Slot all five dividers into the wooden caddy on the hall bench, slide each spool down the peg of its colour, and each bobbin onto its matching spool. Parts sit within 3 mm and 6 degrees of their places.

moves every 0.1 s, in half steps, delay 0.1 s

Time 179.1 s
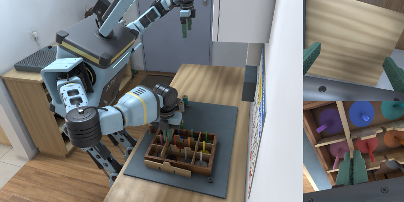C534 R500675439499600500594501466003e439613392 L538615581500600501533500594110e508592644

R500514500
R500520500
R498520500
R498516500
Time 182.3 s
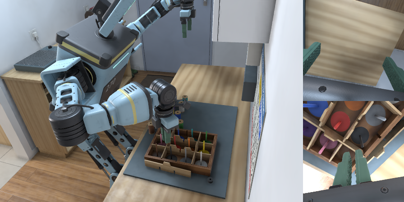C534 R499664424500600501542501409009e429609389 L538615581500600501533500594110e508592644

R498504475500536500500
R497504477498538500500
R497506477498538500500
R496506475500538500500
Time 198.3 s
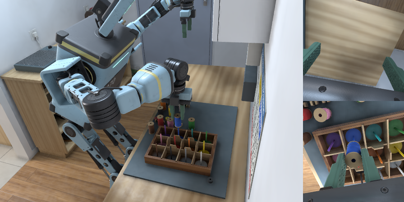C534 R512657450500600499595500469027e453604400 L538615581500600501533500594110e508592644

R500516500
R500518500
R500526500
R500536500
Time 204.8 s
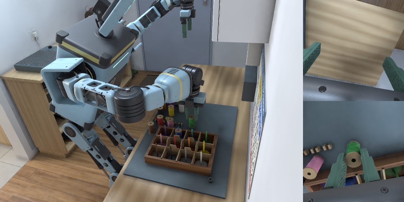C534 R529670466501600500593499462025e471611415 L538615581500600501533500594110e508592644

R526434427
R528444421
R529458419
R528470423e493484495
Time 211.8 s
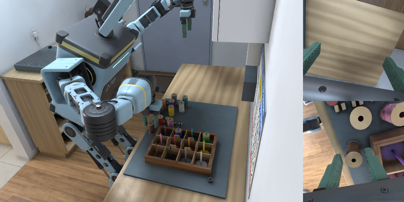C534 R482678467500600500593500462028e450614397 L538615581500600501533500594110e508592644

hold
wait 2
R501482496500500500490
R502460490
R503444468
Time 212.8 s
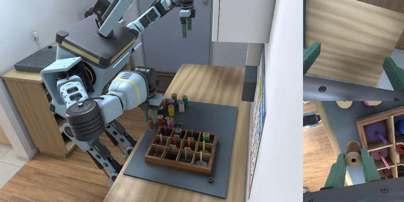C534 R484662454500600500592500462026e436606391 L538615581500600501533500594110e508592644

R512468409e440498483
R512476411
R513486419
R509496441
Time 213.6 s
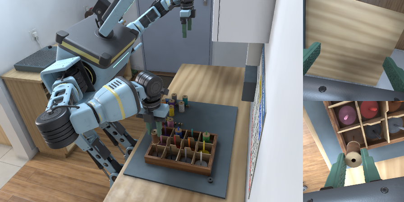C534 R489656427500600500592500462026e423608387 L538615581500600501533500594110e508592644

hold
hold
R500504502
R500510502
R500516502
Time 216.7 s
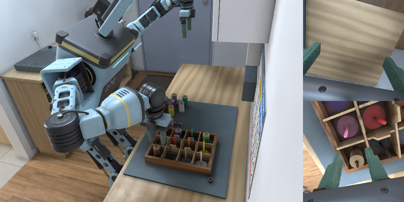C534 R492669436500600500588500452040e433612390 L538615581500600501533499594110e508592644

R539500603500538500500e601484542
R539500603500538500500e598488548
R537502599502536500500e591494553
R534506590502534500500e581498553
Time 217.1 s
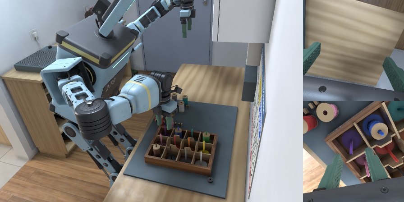C534 R500669459500600499571500430040e454609400 L538615581500600501533499594110e508592644

R526508569500526498500e558496543
R516508543500516498500e534500528
R507504519e514500512
R501504506e506508503
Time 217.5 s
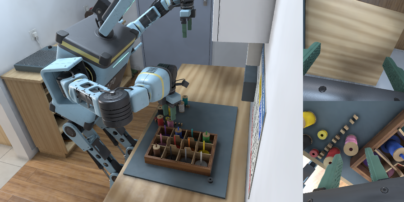C534 R504670472500600500558500419040e463609407 L538615581500600501533500594110e508592644

R500498500500500500500e500500500
R500500500
hold
hold
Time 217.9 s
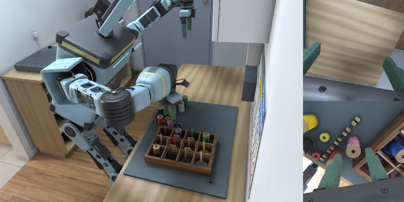C534 R505670472500600500558500419040e463609407 L538615581500600501533500594110e508592644

hold
R500502500500508500500
R498504500500514500500
R498510502500512500500
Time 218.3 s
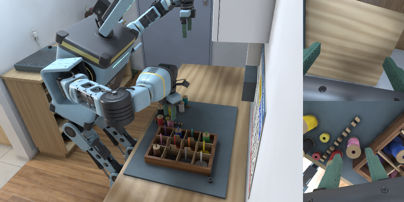C534 R505671472500600500555500416040e463609407 L538615581500600501533499594110e508592644

R500516500
R500524500
R500528500
R500524500
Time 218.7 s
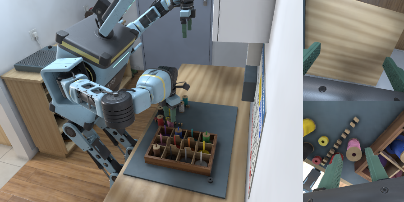C534 R504675472500600500552500414040e464612407 L538615581500600501533500594110e508592644

R500514500
R500506500
hold
hold
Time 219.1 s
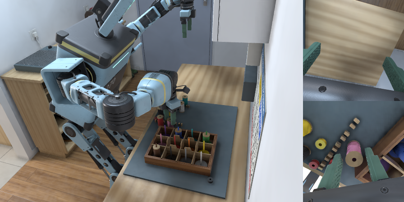C534 R504678472500600500552500415040e464613407 L538615581500600501533500594110e508592644

R500500500500500500481
hold
hold
R500498500500500500492
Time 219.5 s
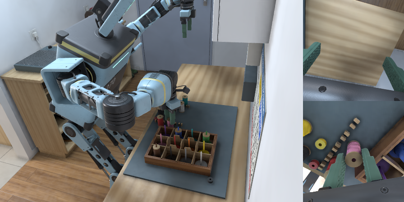C534 R504678472500600500552500415026e464613407 L538615581500600501533499594110e508592644

hold
hold
R500500500500500500504
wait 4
R500478500
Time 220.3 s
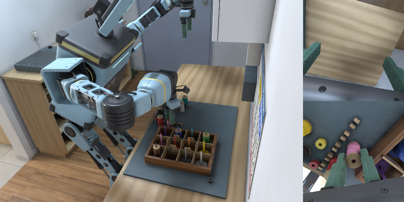C534 R504678472500600500552500415025e464613407 L538615581500600501533500594110e508592644

R500454500
R500430500
R499418496
R492426476500508500500
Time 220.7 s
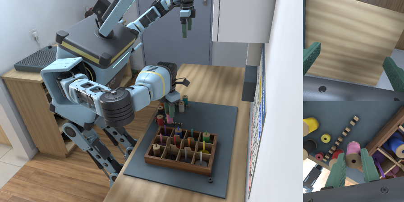C534 R504664472500600500552500415025e463606407 L538615581500600501533500594110e508592644

R481446453500516500500e456470471
R471466425502524500500e432482455
R464480405500530500500
R462490403500530500500
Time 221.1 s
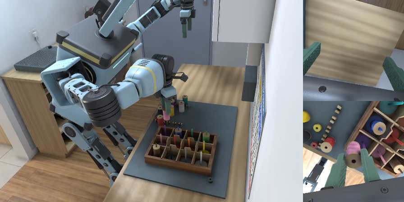C534 R499655457500600500537500407025e449603397 L538615581500600501533500594110e508592644

R467498412500528500500
R474506433500522502500
R484508457498514502500
R493506481
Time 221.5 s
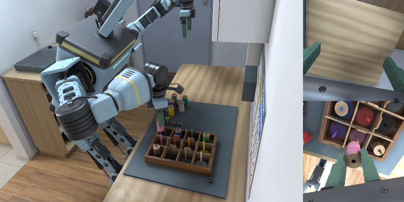C534 R493656442500600500521500402025e435605391 L538615581500600501533500594110e508592644

R499502494500502500500
hold
R500500500
hold
R502504502
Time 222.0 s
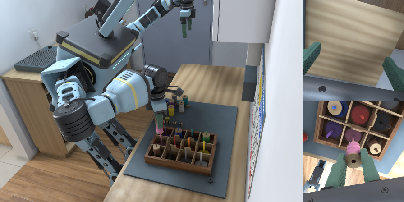C534 R493656441500600500520500402025e435606391 L538615581500600501533500594110e508592644

R504510503500500502500
R504516501
R502520500
R500528500e500502500
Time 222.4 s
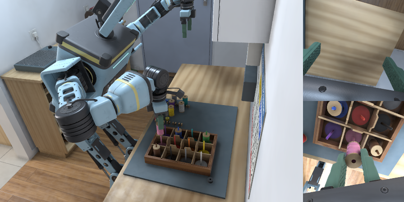C534 R494659441499600500520500402025e436607391 L538615581500600501533499594110e508592644

R500536500e498510498
R500544500e500518498
R500550500e502520498
R500544500
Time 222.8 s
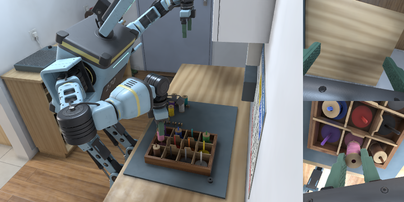C534 R494669441499600500520500402025e436610391 L538615581500600501533499594110e508592644

R500536500
R500528500
R500522500
R500512500
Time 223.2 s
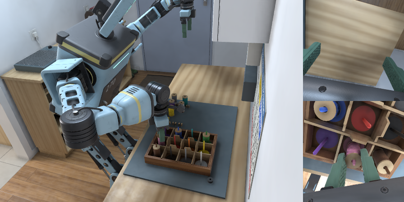C534 R494675441499600500520500402025e436613390 L538615581500600501533500594110e508592644

R500506500
hold
R500502500
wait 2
R500502500500500500514
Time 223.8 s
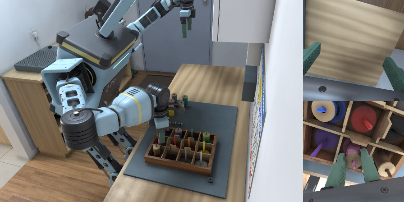C534 R494676441499600500520500402025e436613390 L538615581500600501533499594110e508592643

R500500500500500500510
R500500500
hold
hold
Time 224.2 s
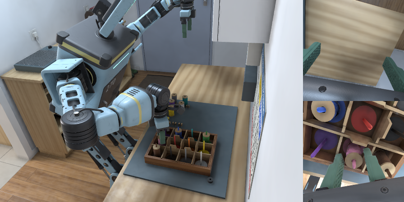C534 R494676441499600500520500402035e436613390 L538615581500600501533500594110e508592643

hold
R500480500
R500462502500500500505
R501454508
R505458521500498500500
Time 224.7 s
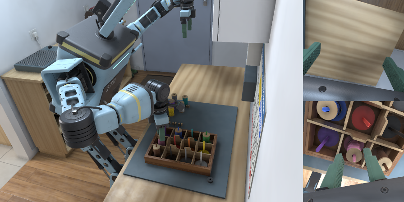C534 R494669442499600500520500402035e436611391 L538615581500600501533499594110e508592643

R512468551500494500500
R520480578500490500500e568478533
R524492595500488500500e579480541
R525498599500488500500e583486549
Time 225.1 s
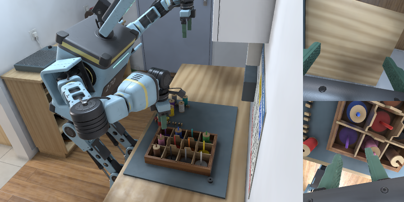C534 R497664457500600500526500404040e449606397 L538615581500600501533499594110e508592644

R523504601500488500500e583498553
R523504599500488498500e580498561
R523506599502488500500e575496566
R525506599502490500500
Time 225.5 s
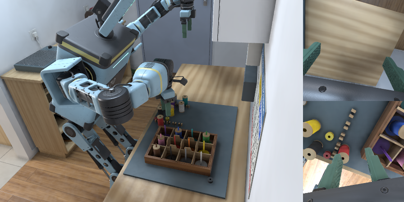C534 R502665479499600500535500406040e467606410 L538615581500600501533499594110e508592644

R523510601500488498500
R521514598500488498500
R522514592500490498500
R520514582500490500500
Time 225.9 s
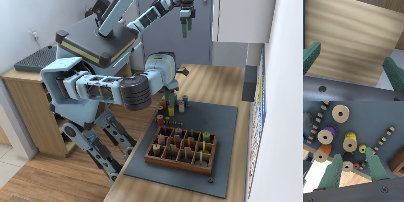C534 R507668500500600499543500410040e480607428 L538615581500600501533499594110e508592644

R515514561500492500500
R508514538
R503508517502498498500
R501502504
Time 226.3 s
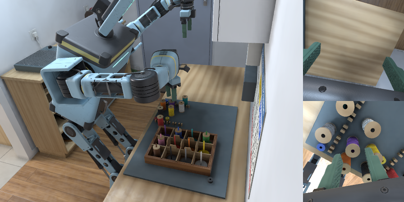C534 R509671509500600500546500411040e485609436 L538615581500600501533499594110e507591644

hold
hold
R500510500
R500520500
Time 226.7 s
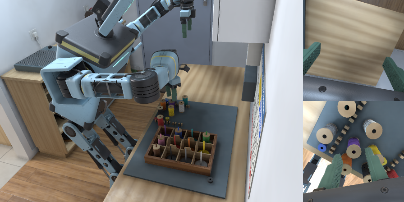C534 R509671509500600500546500411040e485609436 L538615581500600501533500594110e507591644

R500528500
R500530500
R500524500e503506505
R500514500
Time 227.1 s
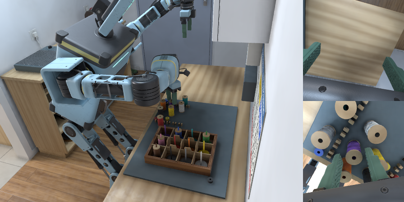C534 R509677509500600500546500411040e485612436 L538615581500600501533500594110e508592644

hold
hold
R500500500500500500481
hold
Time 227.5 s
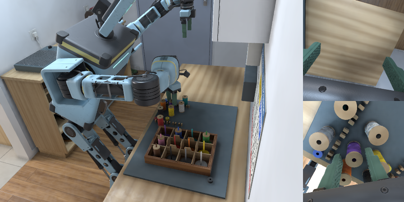C534 R509678509500600500546500411033e485612436 L538615581500600501533500594110e508592644

hold
R500500500500500500492
hold
hold
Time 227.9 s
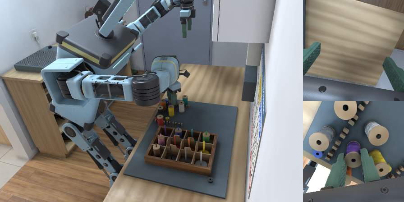C534 R509678509500600500546500411025e485612436 L538615581500600501533499594110e508592644

R500480500500500500504
R500458500
R498442498
R497438491
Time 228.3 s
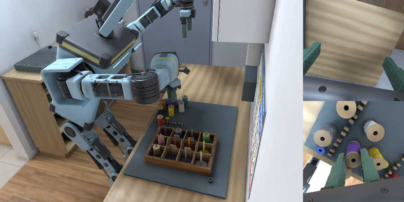C534 R509670509500600500546500411025e484608436 L538615581500600501533500594110e508592644

R493444465
R488454435
R481466414
R481474404
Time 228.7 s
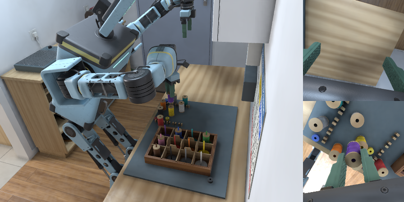C534 R506660497501600500546500411025e478603425 L538615581500600501533500594110e508592644

R479482402
R479486402e434494427
R479490402e430498430
R479492402e427502436
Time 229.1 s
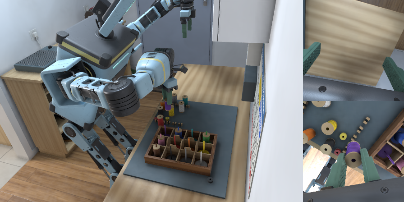C534 R502656475500600500546500411025e463603408 L538615581500600500533500594110e508592644

R480494406
R483498414
R487502437
R492504458498500502500
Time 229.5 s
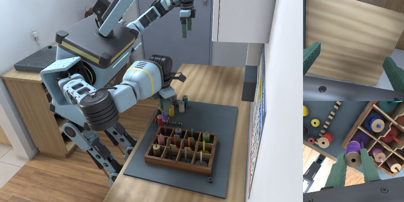C534 R499656458500600501546500411025e449605397 L538615581500600501533500594110e508592644

R497502479
hold
hold
R500506502502500500500
R500510502
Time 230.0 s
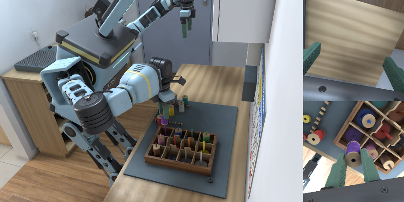C534 R498656455500600500547500411025e448605396 L538615581500600501533500594110e508592644

R500516500502500500500
R500518500
R500528500
R500536500
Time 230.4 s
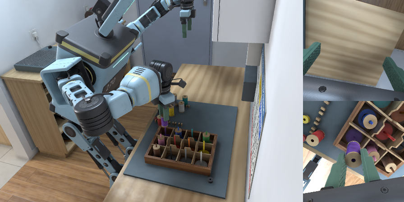C534 R498660455500600501547501411025e448608396 L538615581500600501533499594110e508592644

R500544500
R500548500e500516498
R500546500
R500538500
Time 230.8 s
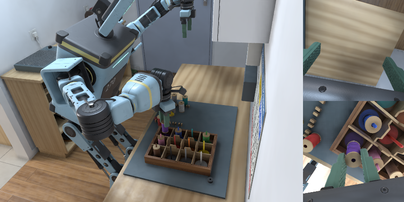C534 R498670455499600501547501411025e448612396 L538615581500600501533499594110e508592644

R500528500
R500520500
R500512500
R500506500
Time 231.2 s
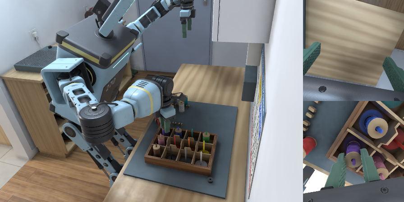C534 R498675455499600501547501411025e448614396 L538615581500600501533499594110e508592644

hold
hold
R500500500500500500515
R500500500500500500511
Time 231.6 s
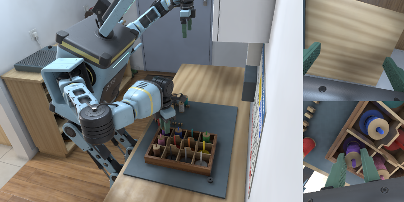C534 R498676455499600501547501411028e448614396 L538615581500600501533499594110e508592644

hold
hold
hold
hold
R500478500
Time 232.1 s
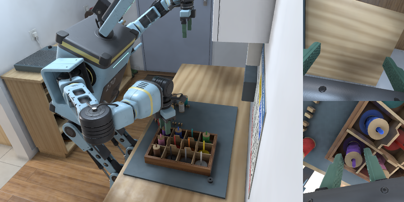C534 R498676455499600501547501411036e448614396 L538615581500600501533499594110e508592644

R499458504500500500504
R500452514
R497458534
R494472566
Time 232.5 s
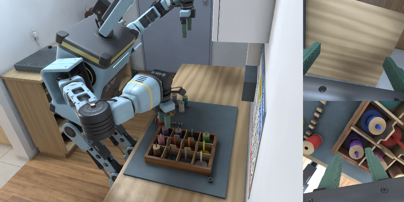C534 R498667458500600501547501411040e450610397 L538615581500600501533499594110e508592644

R491488594e564480544
R491500608
R491506610498500500500
R492514606
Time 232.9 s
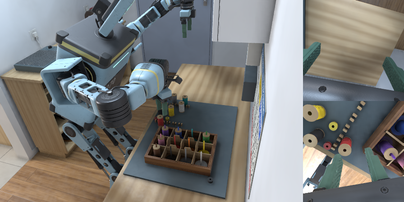C534 R496666480499600500547500411040e466607409 L538615581500600501533499594110e508592644

R491518596
R493522570
R496522542
R499514518
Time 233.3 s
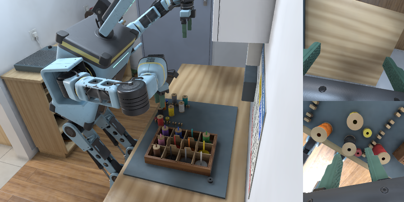C534 R494670496499600500546500411040e476609421 L538615581500600501533499594110e508592644

hold
hold
hold
R498510500500500498500
R498520500e500502500
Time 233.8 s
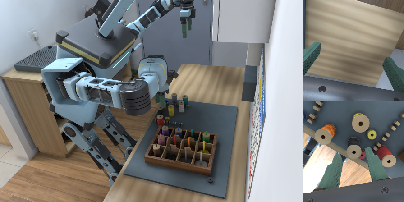C534 R494671497500600500546500411040e477610421 L538615581500600501533499594110e508592644

R498528498
R500528500
R500524500
R502514500
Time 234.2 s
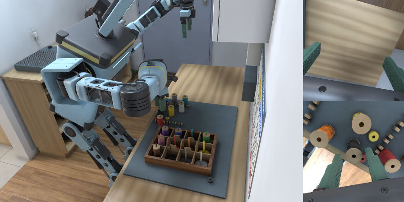C534 R494677496500600500546500411040e477613421 L538615581500600501533500594110e508592644

hold
hold
R498500500500500500481
hold
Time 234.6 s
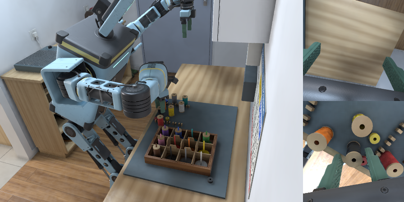C534 R494678496500600500546500411040e477613421 L538615581500600501533500594110e508592644

R500500500
hold
hold
hold
R500480500500500500490
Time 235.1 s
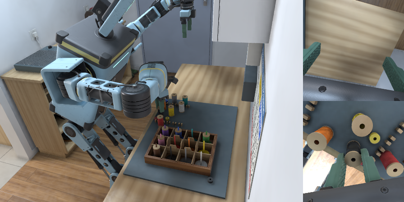C534 R494678496500600500546500411027e477613421 L538615581500600501533500594110e508592644

R500456498
R502434484500498500500
R504428464500496500500
R506436436500494500500
